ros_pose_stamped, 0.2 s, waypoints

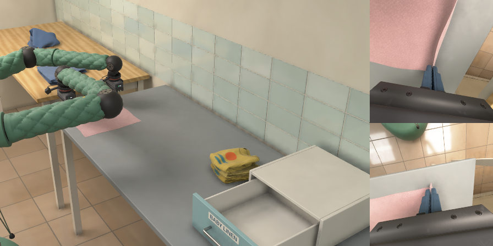R 612 104 34, 0 7 -100, -1 100 7, 2. L 880 101 35, 0 7 -100, 0 100 7, 2. Base. Camera -135 -1909 1020, 53 72 -45, 81 -59 1
right_pose: {position: {x: 0.6120, y: 0.1042, z: 0.0345}, orientation: {x: 0.003, y: -0.999, z: -0.034, w: 0.002}}
right_gripper: {position: 0.0022}
left_pose: {position: {x: 0.8798, y: 0.1010, z: 0.0353}, orientation: {x: 0.002, y: -0.999, z: -0.037, w: 0.001}}
left_gripper: {position: 0.0023}
base: {forward: 0.0000, left: 0.0000, turn_left: 0.000}

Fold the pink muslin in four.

right_pose: {position: {x: 0.6120, y: 0.0979, z: 0.0476}, orientation: {x: 0.003, y: -0.998, z: -0.056, w: 0.002}}
right_gripper: {position: 0.0039}
left_pose: {position: {x: 0.8805, y: 0.0948, z: 0.0482}, orientation: {x: 0.005, y: -0.999, z: -0.052, w: 0.001}}
left_gripper: {position: 0.0041}
base: {forward: 0.0000, left: 0.0001, turn_left: 0.000}
